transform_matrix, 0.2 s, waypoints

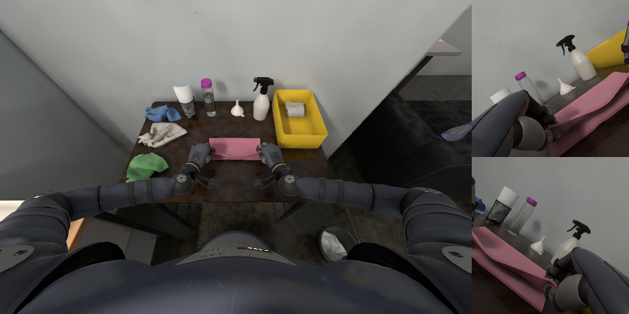R 513 -106 720, 57 22 -79, 78 15 61, 0, tips 15 44 122, 22 58 125, 4 55 124, -12 52 122, -28 54 110. L 516 108 719, 57 -23 -79, -78 15 -61, 0, tips 15 -38 126, 21 -53 126, 3 -51 127, -13 -47 122, -27 -49 109. Base. Head 0 57. Camera 120 0 1301, 54 0 -84, 0 -100 0
right matrix: -0.255 0.780 0.571 0.513 0.963 0.151 0.223 -0.106 0.088 0.607 -0.790 0.720; gripper: 0.000; thumb: 0.015 0.044 0.122; index: 0.022 0.058 0.125; middle: 0.004 0.055 0.124; ring: -0.012 0.052 0.122; little: -0.028 0.054 0.110
left matrix: -0.259 -0.777 0.574 0.516 -0.962 0.153 -0.227 0.108 0.089 -0.611 -0.787 0.719; gripper: 0.000; thumb: 0.015 -0.038 0.126; index: 0.021 -0.053 0.126; middle: 0.003 -0.051 0.127; ring: -0.013 -0.047 0.122; little: -0.027 -0.049 0.109
base: 0.000 0.000 0.000
head: 0.002 1.001

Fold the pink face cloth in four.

right matrix: -0.255 0.779 0.573 0.511 0.963 0.150 0.224 -0.106 0.088 0.609 -0.789 0.716; thumb: 0.016 0.051 0.119; index: 0.021 0.051 0.122; middle: 0.004 0.053 0.123
left matrix: -0.259 -0.776 0.575 0.515 -0.962 0.152 -0.228 0.108 0.089 -0.612 -0.786 0.715; thumb: 0.016 -0.058 0.118; index: 0.020 -0.041 0.122; middle: 0.004 -0.044 0.124; ring: -0.013 -0.048 0.122; little: -0.028 -0.049 0.109
base: 0.000 0.000 0.001
